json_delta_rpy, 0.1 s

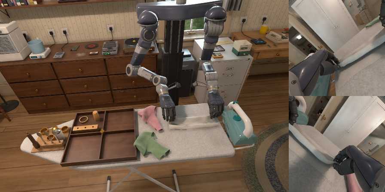R 502 -127 908, 43 6 -90, 89 12 44, 0, tips 16 42 122, 21 57 125, 3 56 125, -12 52 122, -27 54 109. L 508 107 907, 43 -6 -90, -89 13 -44, 0, tips 18 -49 124, 21 -63 126, 3 -48 126, -13 -49 122, -28 -51 110. Base. Camera 1173 -302 1649, -77 3 -64, 8 100 -5

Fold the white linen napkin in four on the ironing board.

{"right": {"position": {"x": 0.9, "y": 0.0, "z": 0.8}, "grip": 0.26, "thumb": {"thumb_x": 0.0, "thumb_y": -11.2, "thumb_z": 1.0}, "index": {"index_x": 0.9, "index_y": 8.0, "index_z": -0.1}, "middle": {"middle_x": 0.2, "middle_y": 6.1, "middle_z": 0.0}, "ring": {"ring_x": -0.1, "ring_y": 11.9, "ring_z": 1.0}, "little": {"little_x": -1.2, "little_y": 7.8, "little_z": 0.2}}, "left": {"grip": 0.20, "thumb": {"thumb_x": 0.1, "thumb_y": 11.1, "thumb_z": 0.9}, "index": {"index_x": -0.1, "index_y": -7.1, "index_z": 0.9}, "middle": {"middle_x": 0.1, "middle_y": -10.4, "middle_z": -0.1}, "ring": {"ring_x": 0.8, "ring_y": -3.9, "ring_z": -1.8}, "little": {"little_x": 1.8, "little_y": -8.0, "little_z": -0.8}}}
